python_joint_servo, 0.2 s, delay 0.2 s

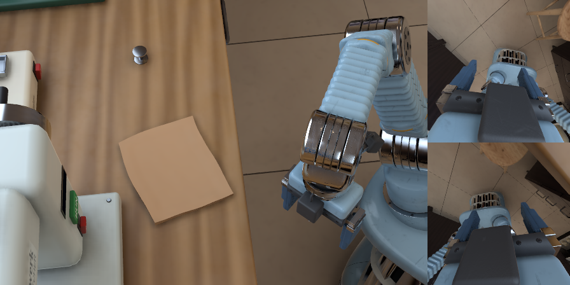R joints -16 10 10 67 -21 111 20, 424 -203 839, 0 0 -100, 0 -100 0, 94. L joints -35 13 -14 58 -17 115 15, 424 203 866, 0 0 -100, 0 -100 0, 94. Torso joints 158. Camera 850 -4 1808, -38 -36 -85, -64 77 -4
right.servo_j([-0.272, 0.176, 0.180, 1.173, -0.370, 1.929, 0.344])
right.gripper.move(0.094)
left.servo_j([-0.614, 0.228, -0.247, 1.020, -0.300, 2.010, 0.257])
left.gripper.move(0.094)
torso.move(0.158)

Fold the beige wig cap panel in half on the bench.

right.servo_j([-0.305, 0.162, 0.188, 1.135, -0.421, 1.939, 0.398])
right.gripper.move(0.070)
left.servo_j([-0.612, 0.227, -0.248, 1.021, -0.300, 2.010, 0.256])
